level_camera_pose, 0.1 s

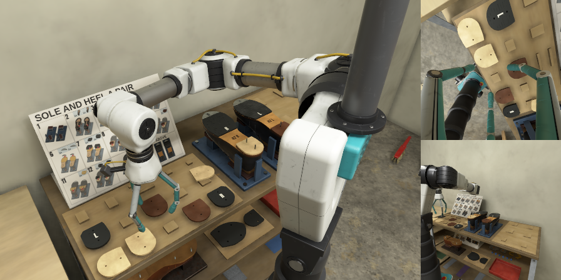R -156 713 590, 1 100 1, 31 -1 95, 88, tips 0 -50 199, 44 25 199, -44 25 199. Base. Camera 823, 0 62 78, 100 0 0
R461678397501600501531499595088t500500500i500500500m500500500 B500500500

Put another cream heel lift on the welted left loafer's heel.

R454684391500600500530500595088t500501500
